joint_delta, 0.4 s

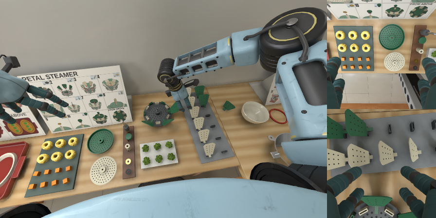R joints 105 19 -128 93 -84 80 71, 467 -170 129, -2 -41 -91, -100 4 0, 55, tips 18 -36 131, 19 35 131, -19 36 131, -19 -36 131. L joints 103 82 -83 124 -77 105 -46, 368 323 322, 0 0 -100, 0 -100 0, 112, tips 19 66 131, 19 -66 131, -19 -66 131, -19 66 131. Torso joints 770. Base. Head -9 57. Camera 123 -9 636, 53 -8 -84, -15 -99 0

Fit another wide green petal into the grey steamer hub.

R505579499582373472344497t500501500i500498500m500498500r500502500 L499501499501499499500500 B500500500 E500500
